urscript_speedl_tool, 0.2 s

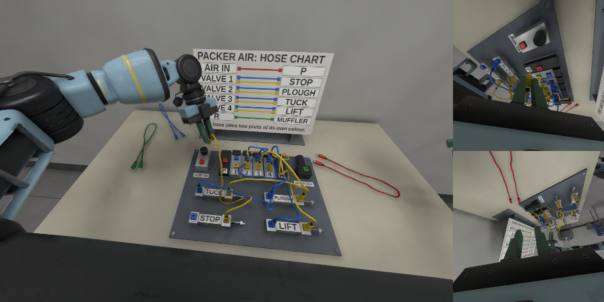R 551 270 238, -67 67 32, -43 0 -90, 25. L -61 366 366, 25 90 -36, 71 8 70, 12. Base. Head 5 50. Camera 522, 0 76 64, 100 0 0

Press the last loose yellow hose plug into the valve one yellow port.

speedl(in_tool([0.000, 0.000, 0.000, 0.00, 0.00, 0.00]), a=5) # right
rq_move(197) # right
speedl(in_tool([-0.093, 0.122, 0.049, -0.01, -0.66, 0.29]), a=5) # left
rq_move(254) # left
set_base([0.000, 0.000, 0.00])
set_head([0.00, 0.00])
